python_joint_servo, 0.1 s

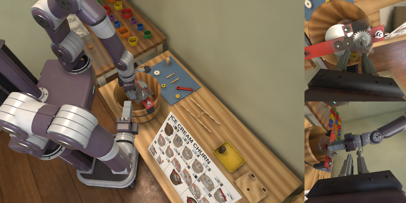R joints 13 22 49 103 -105 -92 96, 329 -28 386, -4 100 0, 0 0 100, 17. L joints -17 2 42 118 0 18 -151, 308 114 266, 0 0 -100, 21 -98 0, 40. Torso joints 805. Base. Camera 508 -413 1078, -11 51 -86, 99 8 -8
right.servo_j([0.218, 0.392, 0.853, 1.791, -1.832, -1.597, 1.675])
right.gripper.move(0.017)
left.servo_j([-0.294, 0.041, 0.731, 2.058, 0.003, 0.309, -2.643])
left.gripper.move(0.040)
torso.move(0.805)
base.move(0.000, 0.000, 0.000)

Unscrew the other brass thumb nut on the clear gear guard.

right.servo_j([0.221, 0.393, 0.853, 1.789, -1.835, -1.598, 1.675])
left.servo_j([-0.300, 0.044, 0.731, 2.056, 0.000, 0.310, -2.635])
left.gripper.move(0.003)
